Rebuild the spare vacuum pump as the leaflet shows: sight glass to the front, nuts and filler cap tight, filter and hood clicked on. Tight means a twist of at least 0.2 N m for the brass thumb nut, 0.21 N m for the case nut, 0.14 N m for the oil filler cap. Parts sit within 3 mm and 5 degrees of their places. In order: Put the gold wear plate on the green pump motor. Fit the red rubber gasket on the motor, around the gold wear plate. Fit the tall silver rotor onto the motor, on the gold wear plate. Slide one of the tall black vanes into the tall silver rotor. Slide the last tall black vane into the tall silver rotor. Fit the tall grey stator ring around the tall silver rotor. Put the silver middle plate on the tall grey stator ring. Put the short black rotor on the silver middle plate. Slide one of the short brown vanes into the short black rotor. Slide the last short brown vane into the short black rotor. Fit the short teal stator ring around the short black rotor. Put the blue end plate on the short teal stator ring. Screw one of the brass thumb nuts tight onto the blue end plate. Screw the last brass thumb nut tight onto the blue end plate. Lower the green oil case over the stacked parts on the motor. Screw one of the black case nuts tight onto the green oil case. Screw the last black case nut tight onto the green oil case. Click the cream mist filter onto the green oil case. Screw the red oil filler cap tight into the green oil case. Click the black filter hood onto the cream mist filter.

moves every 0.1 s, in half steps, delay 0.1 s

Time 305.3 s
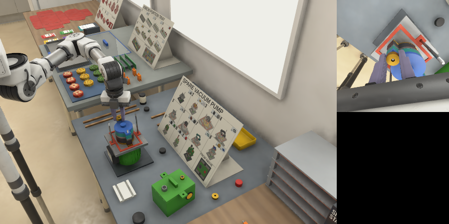C537 R443694492500600500598500482024e392640566

R498498497498520501500
hold
hold
R499498496498536501500
R499498496498574501500
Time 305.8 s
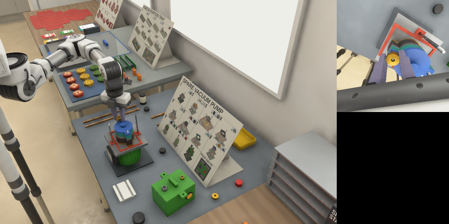C537 R443694492500600500593500463024e392642566

R498498497500588500500
R498498497500590500500
R498498497498590501500
R498498497498588501500
R498498497498588501500
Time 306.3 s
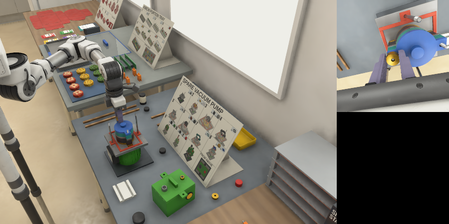C537 R443694492500600500536500407024e392643566

R498498497500590500500e503512498
R498498497500590500500
R498498497500590500500
R499498498498590501500
R497498500498584501500
